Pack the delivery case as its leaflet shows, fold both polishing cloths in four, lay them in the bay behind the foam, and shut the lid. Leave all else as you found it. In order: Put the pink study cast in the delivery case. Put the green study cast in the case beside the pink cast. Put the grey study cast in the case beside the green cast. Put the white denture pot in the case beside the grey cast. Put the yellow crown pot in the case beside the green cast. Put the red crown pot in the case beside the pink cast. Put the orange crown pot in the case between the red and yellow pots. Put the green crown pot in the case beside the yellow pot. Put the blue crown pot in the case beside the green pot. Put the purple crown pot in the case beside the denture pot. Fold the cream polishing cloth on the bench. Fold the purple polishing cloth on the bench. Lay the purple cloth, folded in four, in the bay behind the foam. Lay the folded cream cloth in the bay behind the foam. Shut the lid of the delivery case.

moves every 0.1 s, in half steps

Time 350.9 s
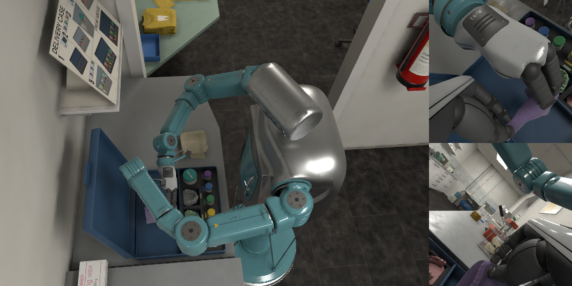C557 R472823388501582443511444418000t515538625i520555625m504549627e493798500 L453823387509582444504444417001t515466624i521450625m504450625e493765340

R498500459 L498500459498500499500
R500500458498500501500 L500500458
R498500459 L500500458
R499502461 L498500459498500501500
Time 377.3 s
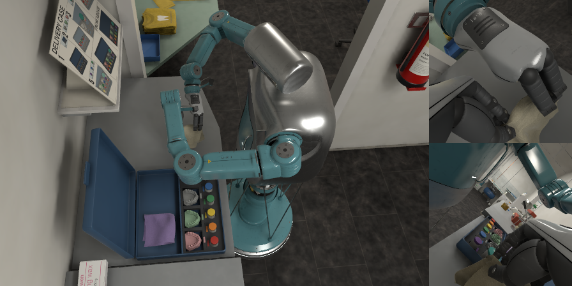C557 R493827477500593463514464408002t515539624i521559625m504554626e517785581 L475827475510593464510463408001t516468624i522451625m505452625e489775401

R480474477491500499500e481496487 L480470477491502499500
R478476475493500498500 L480474475493502498500
R477478473493500498500 L480478475493502498500
R479480471494502500500 L479482473494500500500
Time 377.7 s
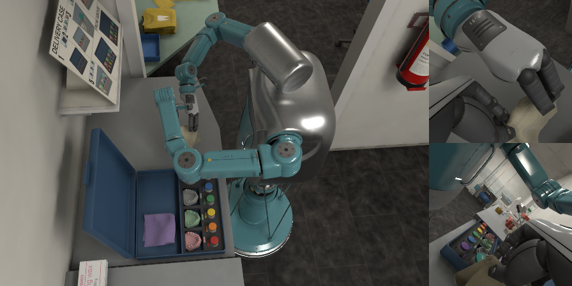C557 R489823473501591459514459410002t515539624i521559625m504554626e512785577 L471822470510591460509459409001t516468624i522451625m505453625e488771400

R479482471494502500500 L477482472494500500500
R476486470494502500500 L476484470494500500500
R474488470494500500500 L474488470493502498500
R474490470494500500500 L474490470493502498500
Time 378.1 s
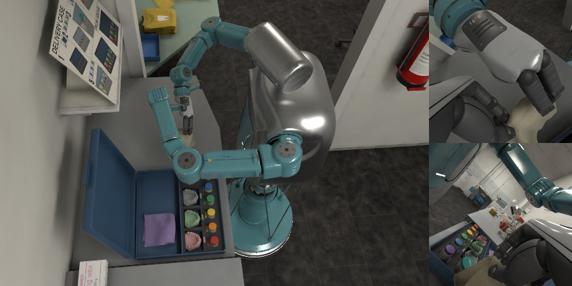C557 R483819465501589454513455412002t515539624i521559625m504554626e508787572 L466818463511589455508454412001t516468624i522451625m505453625e488768398

R474490470 L472490471494502500500
R474490470496502499500 L472490471
R474492470496502499500 L472492471496500499500
R474494470496500499500 L472494469496500499500
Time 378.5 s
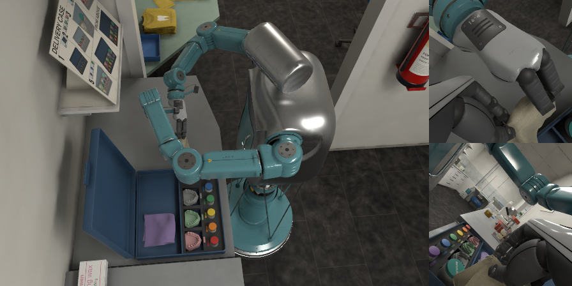C557 R478817459501587451512452413002t515539624i521559625m504554626e503788566 L460816457511587452507451413001t516468624i522451625m505453625e488766397

R474494468496500501500 L474494470496502499500
R476496468496500501500 L476494468496502499500
R479496465496502499500 L477496465496500501500
R483496463496502499500 L481496464496500501500
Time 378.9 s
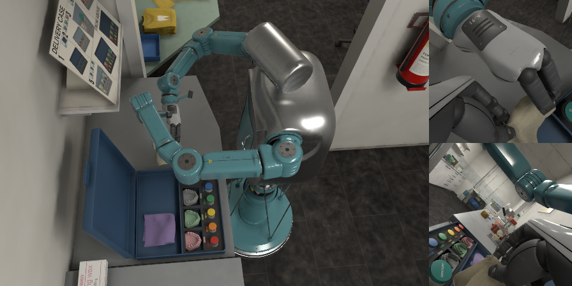C557 R472816452502586449512449415002t515539624i521559625m504554626e499790559 L454815450510586449507449414001t516468624i522451625m505453625e488765395

R485496463496502499500e482502470 L485498463496502499500
R488498462496500501500e482500468 L488498460496502499500
R490500459496500501500 L490500459496500499500
R494502458496502499500 L492500461496500499500
